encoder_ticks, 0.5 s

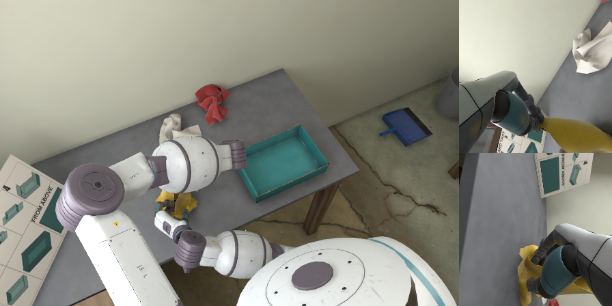R joints 50 7 -53 112 -30 -82 -4, 669 76 775, 53 -54 -66, 76 64 9, 28, tips 22 35 153, 30 81 155, 6 85 155. L joints 135 8 -124 102 56 -105 93, 739 34 928, 8 69 -72, -96 -14 -24, 0, tips 17 -47 154, 31 -54 152, 6 -63 155. Torso joints 402. Base. Camera 112 144 2007, 46 -24 -85, -51 -86 -4
2614,2131,1443,3319,1702,1115,2002,28,22,35,153,30,81,155,6,85,155,3586,2141,641,3210,2680,853,3105,0,17,-47,154,31,-54,152,6,-63,155,402,0,0,2048

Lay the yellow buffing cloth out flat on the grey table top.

2619,2123,1444,3308,1702,1117,2002,10,21,43,153,30,71,155,6,74,154,3586,2140,641,3209,2680,852,3105,0,24,-79,141,29,-43,146,7,-52,150,402,0,0,2048
